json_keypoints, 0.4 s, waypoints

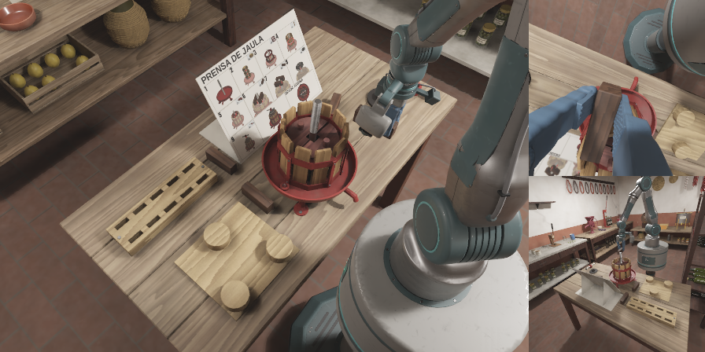R 265 -245 281, 0 -1 -100, -4 100 -1, 27. Base. Camera 98 430 1029, 35 -43 -83, -79 -62 -1
{"arm": {"points": [265.6, -244.4, 401.1, 266.2, -268.8, 281.2, 264.3, -221.8, 280.9]}, "base": [0.0, 0.0, 0.000]}

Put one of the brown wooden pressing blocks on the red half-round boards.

{"arm": {"points": [336.1, -133.2, 413.4, 335.5, -143.3, 293.4, 336.6, -123.3, 293.4]}}
